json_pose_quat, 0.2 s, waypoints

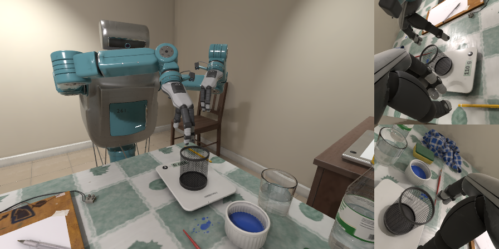R 698 -42 164, 1 0 -100, 96 -28 1, 96, tips 15 -13 123, 21 102 126, 4 107 126. L 608 135 194, -1 1 -100, -58 81 1, 12, tips 16 -32 124, 21 -59 125, 4 -60 125. Camera 1081 -334 346, -74 59 -32, 62 79 3
{"right": {"position": [0.698, -0.042, 0.164], "rotation": [0.001, 0.801, 0.598, 0.006], "gripper": 0.096, "thumb": [0.015, -0.013, 0.123], "index": [0.021, 0.102, 0.126], "middle": [0.004, 0.107, 0.126]}, "left": {"position": [0.608, 0.135, 0.194], "rotation": [0.002, 0.305, -0.952, -0.006], "gripper": 0.012, "thumb": [0.016, -0.032, 0.124], "index": [0.021, -0.059, 0.125], "middle": [0.004, -0.060, 0.125]}}

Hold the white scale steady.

{"right": {"position": [0.653, -0.059, 0.151], "rotation": [0.001, 0.814, 0.581, -0.001], "thumb": [0.015, -0.013, 0.124], "index": [0.021, 0.105, 0.124]}, "left": {"position": [0.621, 0.115, 0.167], "rotation": [0.000, 0.229, -0.973, -0.005], "gripper": 0.008, "thumb": [0.016, -0.039, 0.122], "index": [0.021, -0.055, 0.124], "middle": [0.004, -0.057, 0.124]}}
